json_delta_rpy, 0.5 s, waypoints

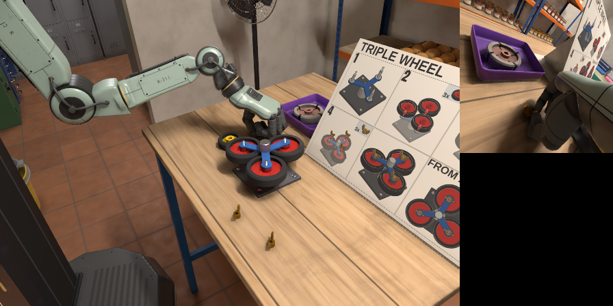R 665 -11 843, 6 -3 -100, 85 -52 7, 0, tips 22 45 129, 25 65 131, 8 52 90, -13 48 80. Camera 476 -818 1377, 8 82 -57, 98 -16 -9

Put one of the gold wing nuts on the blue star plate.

{"arm": {"position": {"x": -0.5, "y": 2.9, "z": 37.0}, "thumb": {"thumb_x": 0.4, "thumb_y": 5.3, "thumb_z": -3.0}, "index": {"index_x": 1.0, "index_y": -5.8, "index_z": -4.0}, "middle": {"middle_x": 0.1, "middle_y": 0.1, "middle_z": -6.1}, "ring": {"ring_x": 0.0, "ring_y": 0.1, "ring_z": -6.1}}}
